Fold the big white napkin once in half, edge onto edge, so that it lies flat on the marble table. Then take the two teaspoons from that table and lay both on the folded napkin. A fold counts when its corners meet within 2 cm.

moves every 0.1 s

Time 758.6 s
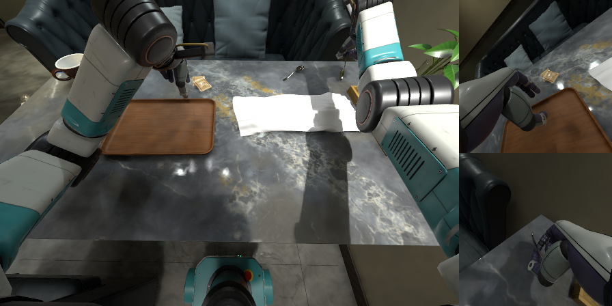C558 R614579406490594532596502526000t517539603i520551602m507533578r492530571l483531563e580548303 L473564341498599514515514402040t515480622i524425623m506425623r491469578l482467571e417570287

R500511498499504495500
R499515498498505493500
R499517498497505492500
R500518498497505492500
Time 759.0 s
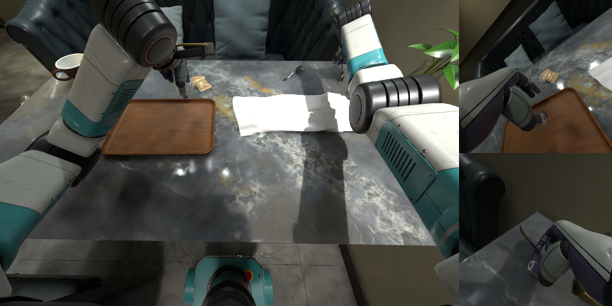C558 R615586405502596529598492519000t517539603i520551602m507533578r492530571l483531563e577549304 L473564341498599514515514402040t515480622i524425623m506425623r491469578l482467571e417570287

R500518497498505494500
R500515498
R500512498500501499500
R500509498
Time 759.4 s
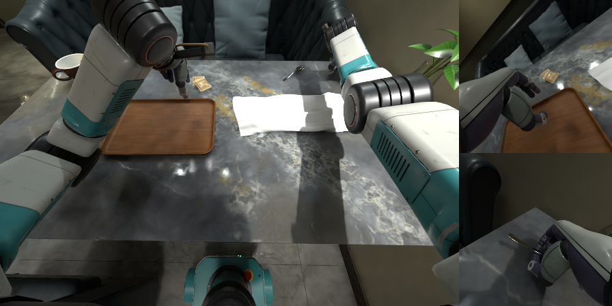C558 R615592404507596528598488516000t517539603i520551602m507533578r492530571l483531563e575549304 L473564341498599514515514402040t515480622i524425623m506425623r491469578l482467571e417570287

R500506499i500499499
R500501500t500499500i499504500m500501502r500500501l500500502
Rt499493501i498511502m500501503r500501503l500500504
Rt500489501i498516503m499503505r499502505l500500505
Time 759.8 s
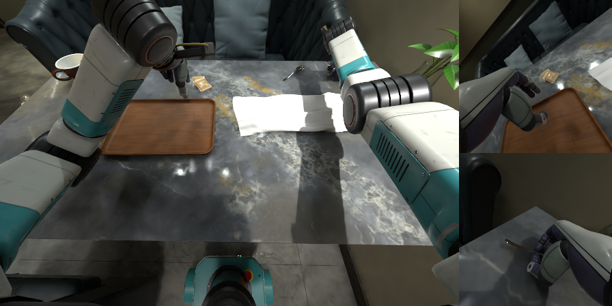C558 R615593404507596528598488516000t517535604i519559603m507534581r492530573l482531565e574549304 L473564341498599514515514402040t515480622i524425623m506425623r491469578l482467571e417570287

R500498499t500489501i498513503m499501503r500501503l500500505
R500493499t500493501m500501503r500501503
R500489499t500496500m500501502r500500502l500501502
R500484500t501499500m500501502
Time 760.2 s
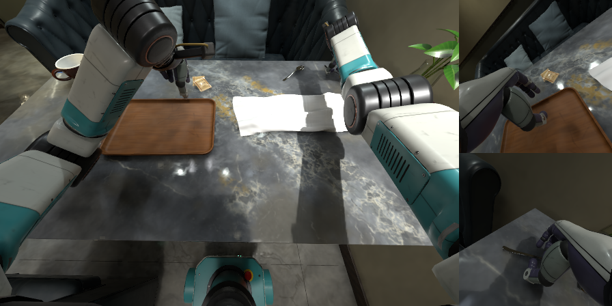C558 R615590404507596528598488516011t517526604i517569606m506536584r492531578l482531569e575550304 L473564341498599514515514402040t515480622i524425623m506425623r491469578l482467571e417570287

R500483500m500500502l500501501
R500484500l500501501
R500489499m500500502
R500494500t499500500
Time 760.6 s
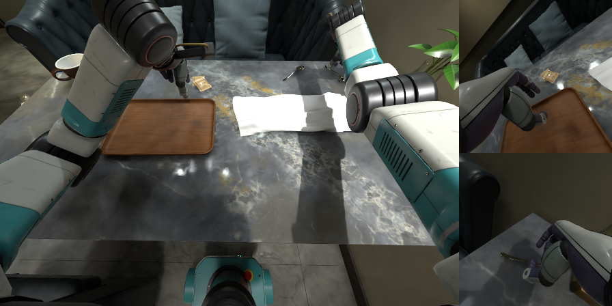C558 R615584404507596528598488516011t518526604i517569606m506536586r491531578l482532570e576549304 L473564341498599514515514402040t515480622i524425623m506425623r491469578l482467571e417570287

R500498500
hold
hold
hold
hold
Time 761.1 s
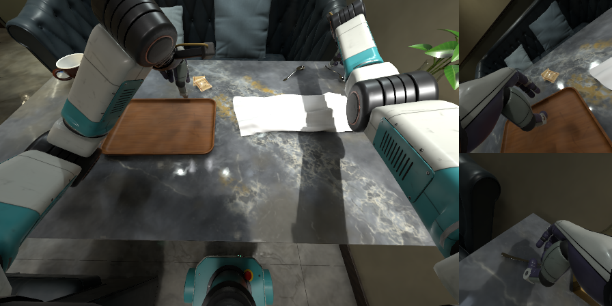C558 R615584404507596528598488516011t517526604i517569606m506536587r491531578l482532570e576548304 L473564341498599514515514402040t515480622i524425623m506425623r491469578l482467571e417570287

R502499499 L500499500
R503500498
hold
hold
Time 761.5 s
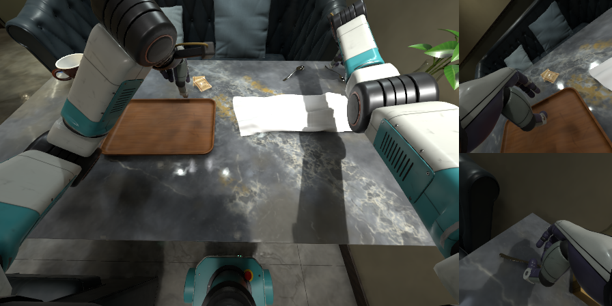C558 R616584404507596528598488516011t517526604i517569606m506536587r491531578l482532570e576549304 L473564342498599514515514402040t515480622i524425623m506425623r491469578l482467571e416570287

R499499501
hold
R499500499499499501500
R499503497498497502500
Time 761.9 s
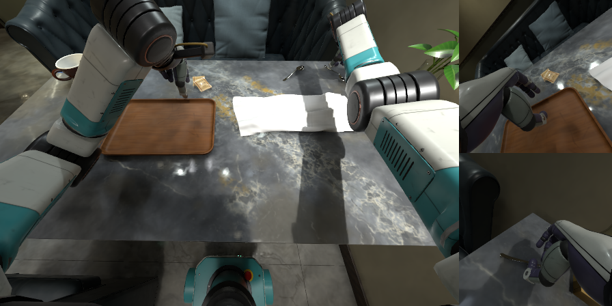C558 R615585404506596527598489516011t517526604i517569606m506536587r491531578l482532570e576548304 L473564341498599514515514402040t515480622i524425623m506425623r491469578l482467571e416570287

R498508496496495503500
R498512496494493505500
R498513496494493505500
R499512497495494504500
